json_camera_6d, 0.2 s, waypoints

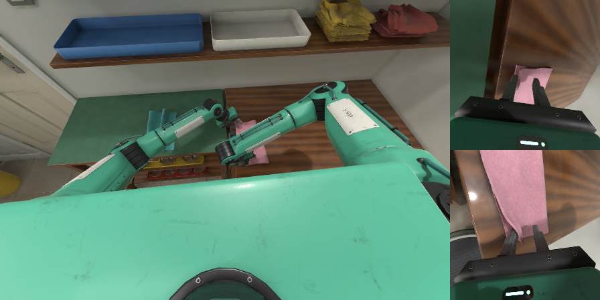R 124 39 731, 57 14 81, 77 -42 -48, 32. L 67 -142 821, 59 20 78, 77 -42 -48, 32. Base. Camera 1467, 0 -45 -90
{"right": {"position": [0.124, 0.039, 0.731], "rotation": [-0.273, -0.898, 0.345, 0.772, -0.418, -0.478], "gripper": 0.032}, "left": {"position": [0.067, -0.142, 0.821], "rotation": [-0.232, -0.888, 0.397, 0.774, -0.416, -0.478], "gripper": 0.032}, "base": [0.000, 0.000, 0.000]}

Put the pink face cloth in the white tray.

{"right": {"position": [0.123, 0.038, 0.729], "rotation": [-0.272, -0.899, 0.345, 0.772, -0.417, -0.479], "gripper": 0.032}, "left": {"position": [0.065, -0.142, 0.819], "rotation": [-0.232, -0.888, 0.398, 0.774, -0.416, -0.477], "gripper": 0.036}, "base": [0.000, 0.000, 0.000]}
